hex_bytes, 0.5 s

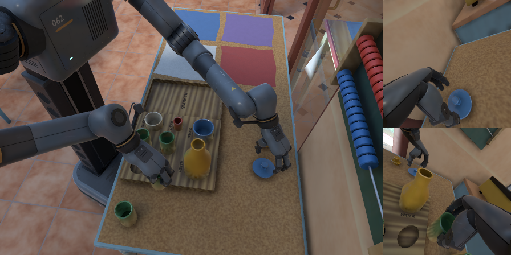R -96 706 348, 1 100 1, 82 0 -57, 43, tips 17 17 123, 26 77 125, 6 75 125, -13 42 57. L 253 772 430, 0 100 1, -61 -1 79, 69, tips 17 -4 124, 27 -89 125, 6 -89 125, -13 -40 66. Base. Camera 836, 0 81 59, 100 0 0

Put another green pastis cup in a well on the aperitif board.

A3F6AD86E7FF800AD8B34800800800800800800800800800800800800809804800800800800484800800800800800800800800800800800800800800800
